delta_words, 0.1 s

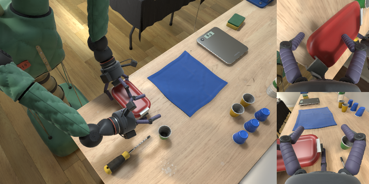R 54 722 380, 82 24 52, 57 -48 -67, 102. L -50 779 479, 40 78 -49, 50 -63 -59, 102. Camera 1690, 1 84 54, 100 -1 0

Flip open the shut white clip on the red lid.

R right 7 up 9 away 1 tipaway 0 L left 1 down 9 tipaway 1 tipleft 1
